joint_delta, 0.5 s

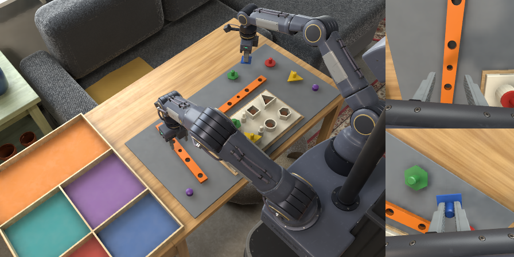R joints 1 61 1 44 -22 76 -32, 658 -237 72, 0 0 -100, 60 -80 0, 15. L joints 7 35 4 88 -26 58 5, 517 267 81, 0 0 -100, -11 -99 0, 50. Torso joints 430. Base. Camera -159 672 1233, 48 -34 -81, -65 -75 -7

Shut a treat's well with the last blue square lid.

R435382480675513461663495 B500500500
